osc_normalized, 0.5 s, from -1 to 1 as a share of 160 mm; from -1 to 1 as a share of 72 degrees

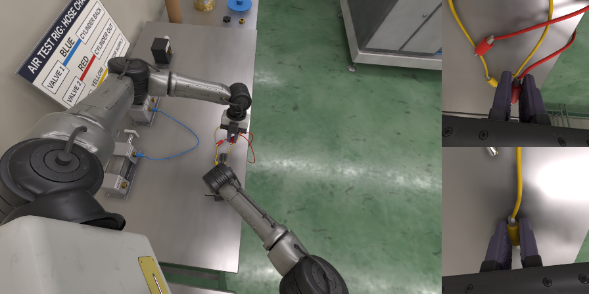R 288 216 16, 2 4 -100, 86 -50 0, 14. L 433 353 71, -24 -24 -94, 70 -71 0, 14. Base. Head 58 64. Camera 193 53 768, 23 37 -90, 85 -53 0

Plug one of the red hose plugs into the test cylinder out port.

[-0.013, -0.076, -0.001, 0.000, 0.000, -0.059, 0.99, 0.000, 0.000, 0.000, 0.000, 0.000, 0.000, 1.00, 0.000, 0.000, 0.000, 0.000, 0.000]
